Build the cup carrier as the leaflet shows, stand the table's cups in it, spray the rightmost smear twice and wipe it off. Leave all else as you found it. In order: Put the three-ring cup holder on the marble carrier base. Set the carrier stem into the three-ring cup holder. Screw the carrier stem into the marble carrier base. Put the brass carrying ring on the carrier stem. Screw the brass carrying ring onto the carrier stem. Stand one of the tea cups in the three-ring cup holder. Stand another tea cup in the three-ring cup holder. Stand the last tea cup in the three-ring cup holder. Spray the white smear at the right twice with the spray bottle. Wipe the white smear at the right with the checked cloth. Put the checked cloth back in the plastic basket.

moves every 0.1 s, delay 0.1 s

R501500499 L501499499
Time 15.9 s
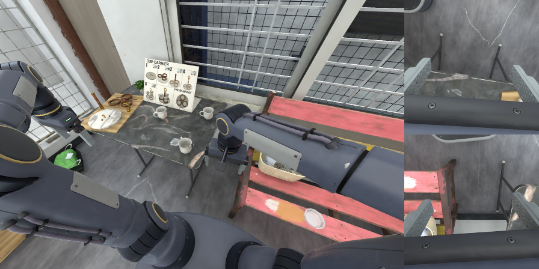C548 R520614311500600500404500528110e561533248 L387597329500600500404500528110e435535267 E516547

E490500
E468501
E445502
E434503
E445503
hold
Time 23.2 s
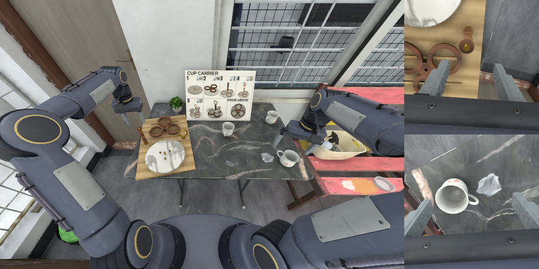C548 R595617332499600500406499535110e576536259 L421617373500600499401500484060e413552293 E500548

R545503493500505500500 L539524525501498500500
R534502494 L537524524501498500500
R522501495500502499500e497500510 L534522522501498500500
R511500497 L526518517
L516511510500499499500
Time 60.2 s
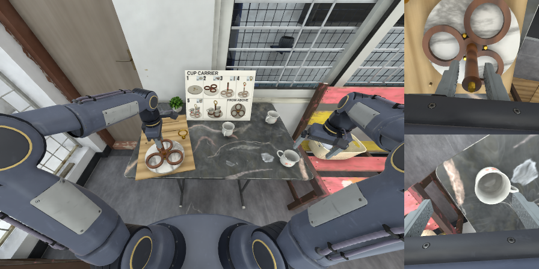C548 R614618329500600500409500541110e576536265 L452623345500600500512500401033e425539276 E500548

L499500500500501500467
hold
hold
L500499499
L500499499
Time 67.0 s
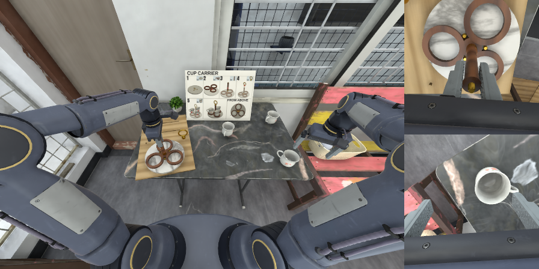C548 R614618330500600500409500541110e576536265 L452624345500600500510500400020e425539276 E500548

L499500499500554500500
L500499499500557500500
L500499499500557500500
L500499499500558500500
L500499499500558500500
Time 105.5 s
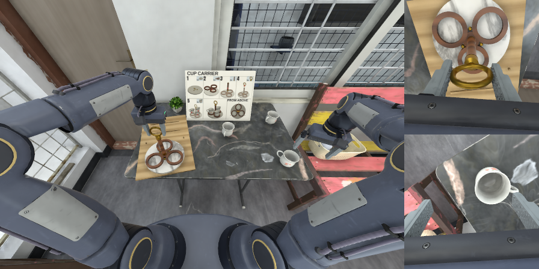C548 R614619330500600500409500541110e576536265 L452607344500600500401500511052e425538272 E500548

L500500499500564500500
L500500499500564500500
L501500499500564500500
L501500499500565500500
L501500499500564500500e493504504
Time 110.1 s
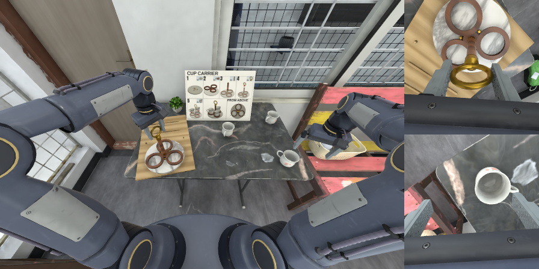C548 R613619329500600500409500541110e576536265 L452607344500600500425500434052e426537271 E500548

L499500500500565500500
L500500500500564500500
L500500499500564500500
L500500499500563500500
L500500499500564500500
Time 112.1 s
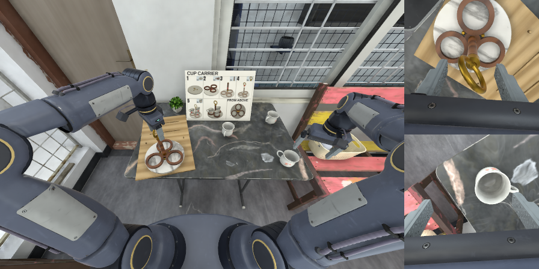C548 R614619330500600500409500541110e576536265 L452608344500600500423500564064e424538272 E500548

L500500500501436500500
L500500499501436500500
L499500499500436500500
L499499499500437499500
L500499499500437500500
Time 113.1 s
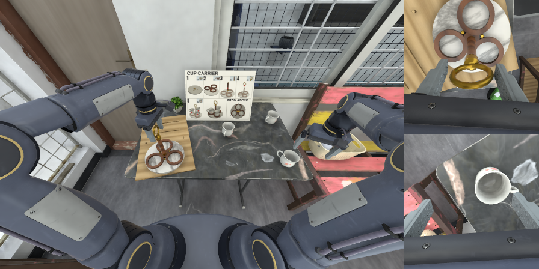C548 R614619330500600500409500541110e576536265 L452608345500600500478500402064e428537271 E500548

hold
L500500499501500500460
L500500499501500500460
L500499499500500500460
hold
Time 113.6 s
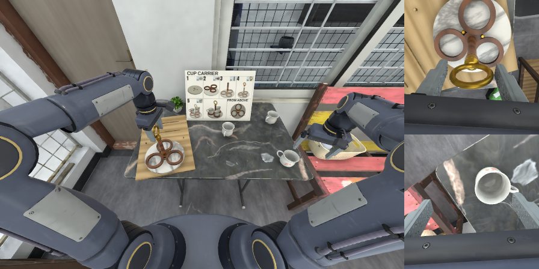C548 R614619330500600500409500541110e576536265 L452608345500600500479500402064e428537271 E500548

L500499499500500500460
L499500499500500500490
L499500499500511500490
L500500499500535500490
L500500499500555500500e493503502
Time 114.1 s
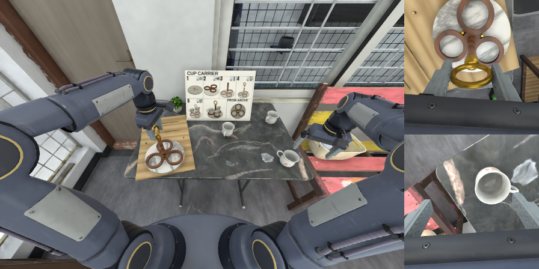C548 R613619330500600500409500541110e576536265 L452608345500600500468500405052e428537271 E500548

L500500499500562500500
L499500499500564500500
L499500499500564500500
L499500499500563500500
L500499499500563500500
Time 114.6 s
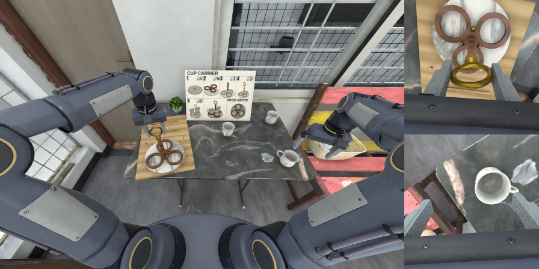C548 R613619330500600500409500541110e576536265 L452607345500600500401500485052e425538272 E500548

L500499499500564500500
L500499499500564500500
L500499499500564500500
L500499499500564500500
L501500499500564500500
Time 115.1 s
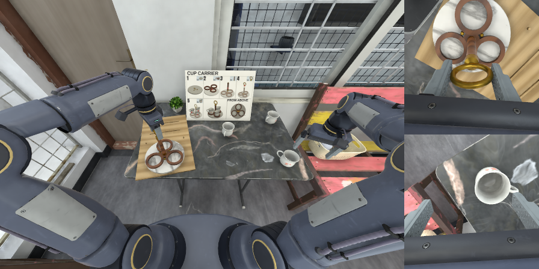C548 R614619329500600500409500541110e576536265 L452608344500600500443500582052e423538272 E500548

L501500498500564500500
L501500498500551500514
L501500498500529500512
hold
hold
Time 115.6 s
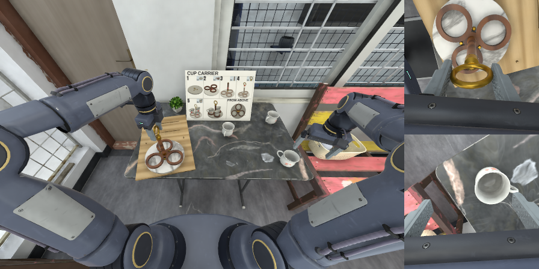C548 R614619329500600500409500541110e576536265 L452608345500600500521500598052e421539273 E500548

L501500498500500500500
hold
L499499499500488500500
L499499499500465500500
L500499499500445500500
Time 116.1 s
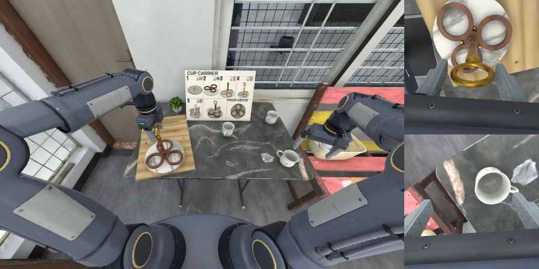C548 R614619329500600500409500541110e576536265 L452608344500600500510500599064e421539273 E500548

L500500500500437500500
L500499499500437500500
L499499499500437500500
L499499499500435500500
L499500499500435500500
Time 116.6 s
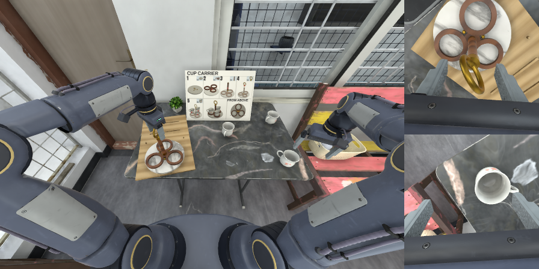C548 R614619330500600500409500541110e576536265 L452608344500600500416500555064e424538272 E500548

L500500499500437500500
L500499499500437500500
L500499499500437500500
L500499499500435500500
L500500499501436500500
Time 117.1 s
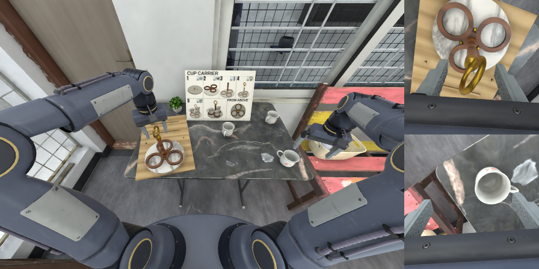C548 R614619330500600500409500541110e576536265 L452608344500600500414500448064e426537272 E500548

L500500499501437500500
L499499499500449500500
L499499499500472500500
L499500499500491500500
L500500499
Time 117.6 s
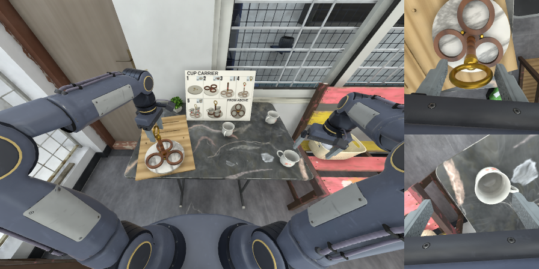C548 R614619330500600500409500541110e576536265 L452608344500600500479500402064e427537271 E500548

hold
L500499499500500500460
L500499499500500500460
L499499499500500500460
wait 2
L500500498500500500460
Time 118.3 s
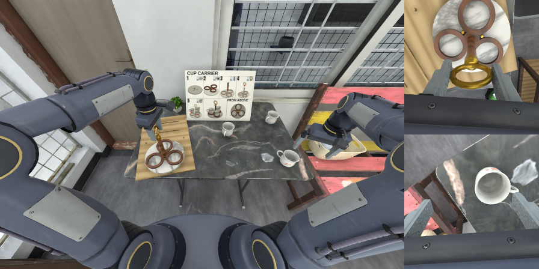C548 R614619329500600500409500541110e576536265 L452608344500600500479500402053e428537271 E500548

L500500498500500500490
L500500498500500500490
L500500498500510500490
L499500498500531500500
L499500499500548500500
L499500499500555500500
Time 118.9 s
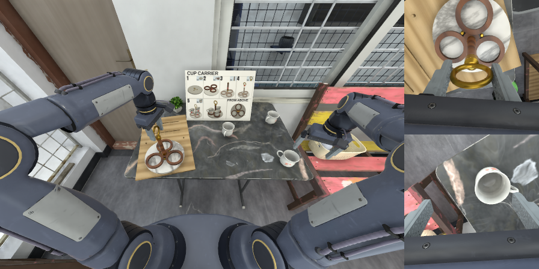C548 R614619329500600500409500541110e576536265 L452608344500600500462500407052e427537271 E500548

L499500499500556500500
L499500499500556500500
L500500499500556500500
L500500499500556500500
L500500499500556500500
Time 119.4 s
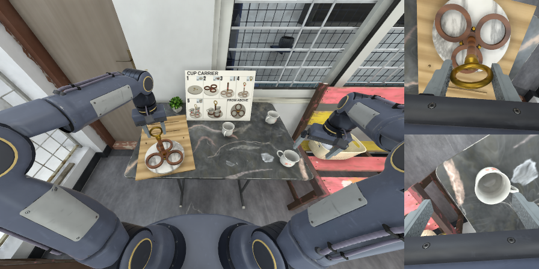C548 R614619330500600500409500541110e576536265 L452608344500600500402500480052e425537272 E500548

L500500499500556500500
L500500499500556500500
L500500499500556500500
L500500499500556500500
L500500499500555500500
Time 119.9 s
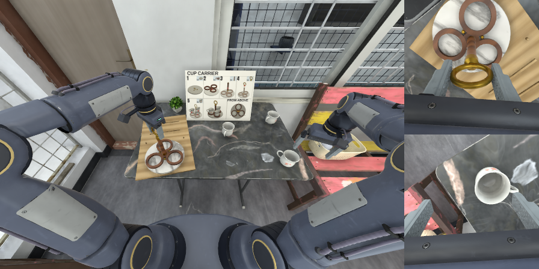C548 R614619330500600500409500541110e576536265 L452608344500600500429500570052e424538272 E500548

L500500499500553500500
L500500499500549500500
L500500499500540500500e494503503
L500500498500529500500
L500500498500521500500
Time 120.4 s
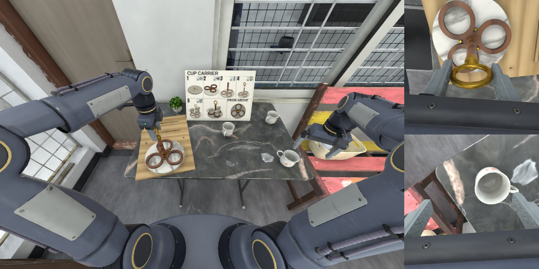C548 R614619329500600500409500541110e576536265 L452608345500600500508500600052e422539273 E500548

L501500498500519500500
L501500498500515500500
L500500498500509500500
hold
hold
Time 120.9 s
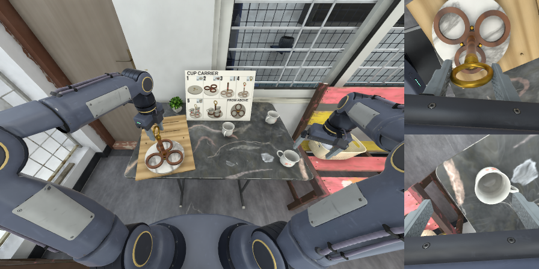C548 R614619329500600500409500541110e576536265 L452608344500600500536500593052e421540273 E500548

L500500499500500500522
hold
hold
hold
hold
L499499499
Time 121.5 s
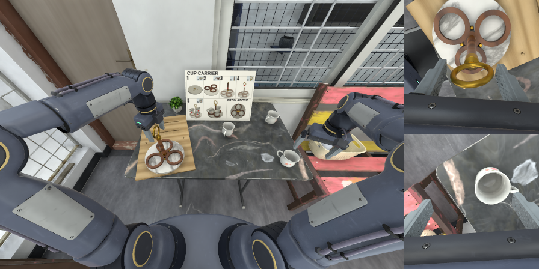C548 R614619329500600500409500541110e576536265 L452608344500600500536500593073e421540273 E500548

L499499499500500500516
L499494499
L500489499
L500478499
L500470499500499500500
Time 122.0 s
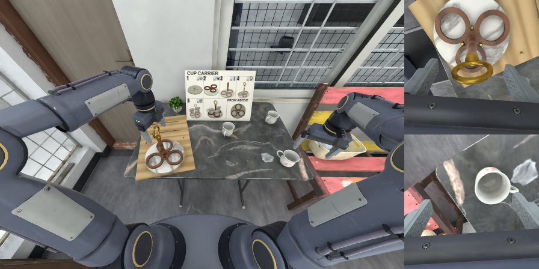C548 R614619330500600500409500541110e576536265 L452605344500600500536500593090e421539273 E500548

L505471501500497499500
L512477504500494498500
L524493508499488497500
L535505512499483495500
L544515516500479493500
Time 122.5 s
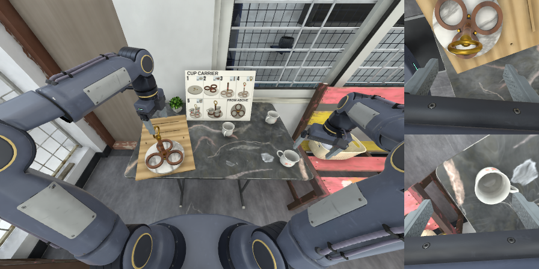C548 R614619330500600500409500541110e576536265 L459595347503600500525500597090e423540275 E500548

L547519517500477493500
L548521517500476493500
L548521518501476492500
L548521519501476492500
L546521518501477492500
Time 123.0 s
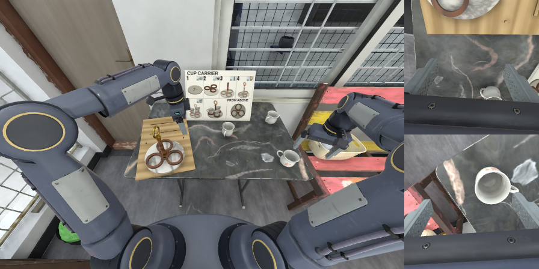C548 R613619329500600500409500541110e576536265 L483605356515599504484499599090e430543288 E500548

L546521519503477493500
L545520519504477493500
L546520520505477493500
L548521520505476493500
L547520520506476494500
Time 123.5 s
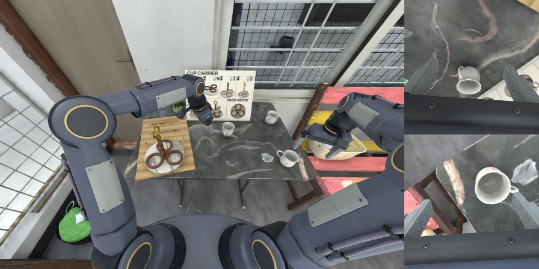C548 R613619329500600500409500541110e576536265 L507616366523596516446499584090e441546298 E500548

L546520519506476494500
L544519518506477494500
L539516517505480495500
L531513513504484496500
L521509510503489497500
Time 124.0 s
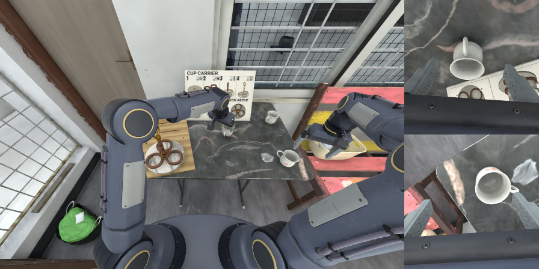C548 R613619329500600500409500541110e575536265 L530626376522592533418499557090e461551303 E500548

L509503505502494498500
hold
L499499499
hold
hold
hold
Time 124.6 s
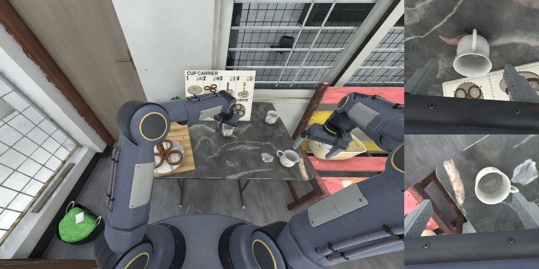C548 R613619329500600500409500541110e575536265 L533628378521591536413500550090e467553304 E500548

hold
L498499499
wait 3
L501501503
L503505507500499500500
L505511513500498500500
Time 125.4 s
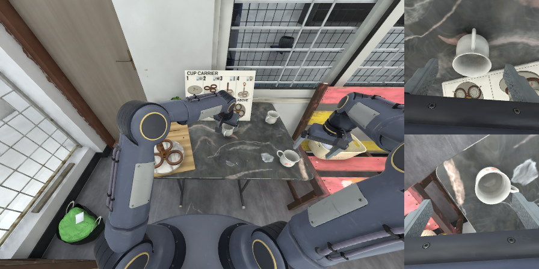C548 R613619329500600500409500541110e575536265 L534629379521591536413500550090e467553304 E500548

L507516517501498500500
L508520518501498500500
L508522516
L506521513
L504520511
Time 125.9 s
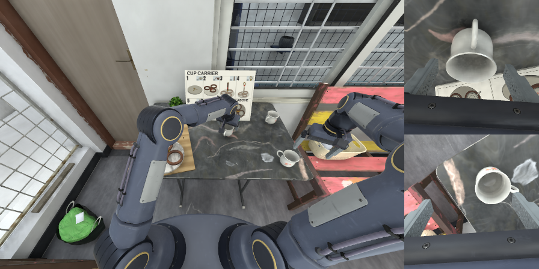C548 R613619329500600500409500541110e575536265 L538638387520591537412500548090e473561310 E500548

L502515507
L501510503
hold
L500501500
hold
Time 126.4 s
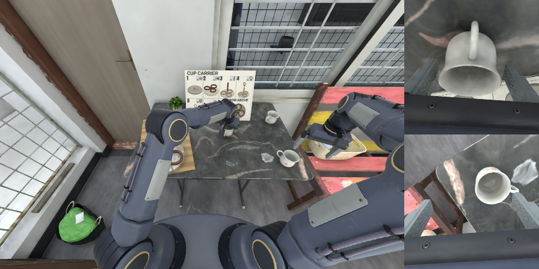C548 R613619329500600500409500541110e575536265 L539644390520591537412500548090e476566314 E500548

L500499499
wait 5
L500499499500500500460
L500499499500500500460
L500499499500500500460
hold
L499499499500500499460
